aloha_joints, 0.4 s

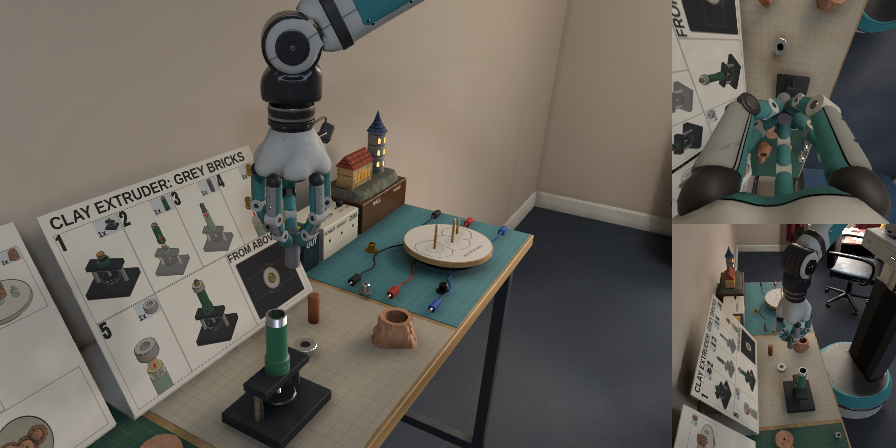R joints -28 57 62 0 61 -93, 670 328 239, 0 0 -100, -52 86 0, 16, tips 0 -15 146, 15 -5 147, 9 13 146, -10 13 146, -15 -5 147. Torso joints 855. Camera 356 998 584, 32 -85 -41, -93 -36 2
[-0.493, 1.003, 1.080, -0.003, 1.059, -1.617, 0.10, 0.000, -0.015, 0.146, 0.015, -0.005, 0.147, 0.009, 0.013, 0.146, -0.010, 0.013, 0.146, -0.015, -0.005, 0.147, 0.855]

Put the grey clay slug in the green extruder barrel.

[-0.588, 1.086, 0.917, 0.000, 1.138, -1.524, 0.01, 0.000, -0.008, 0.142, 0.003, 0.000, 0.140, 0.002, 0.003, 0.140, -0.003, 0.003, 0.140, -0.002, -0.001, 0.140, 0.855]
